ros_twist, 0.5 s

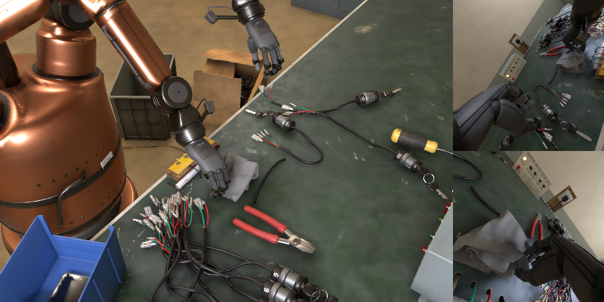R 478 125 18, 4 -2 -100, 98 -21 5, 20, tips 13 23 104, 17 56 106, 4 56 105, -10 56 102. L 418 388 145, 8 -3 -100, -94 34 -8, 24, tips 12 -21 104, 17 -58 105, 3 -58 105, -11 -58 103. Camera 933 -371 755, -47 55 -69, 79 61 -5

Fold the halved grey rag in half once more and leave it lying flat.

right_twist: {linear: {x: 0.000, y: 0.000, z: 0.000}, angular: {x: 0.00, y: 0.00, z: 0.00}}
right_gripper: {position: 0.001}
right_thumb: {thumb_x: 0.000, thumb_y: 0.014, thumb_z: 0.001}
right_index: {index_x: 0.000, index_y: -0.016, index_z: 0.000}
right_middle: {middle_x: 0.000, middle_y: -0.014, middle_z: 0.001}
right_ring: {ring_x: 0.000, ring_y: -0.018, ring_z: 0.000}
left_twist: {linear: {x: 0.000, y: 0.000, z: 0.000}, angular: {x: 0.00, y: 0.00, z: 0.00}}
left_gripper: {position: 0.025}
left_thumb: {thumb_x: 0.000, thumb_y: 0.000, thumb_z: 0.000}
left_index: {index_x: 0.000, index_y: 0.000, index_z: 0.000}
left_middle: {middle_x: 0.000, middle_y: 0.000, middle_z: 0.000}
left_ring: {ring_x: 0.000, ring_y: 0.000, ring_z: 0.000}
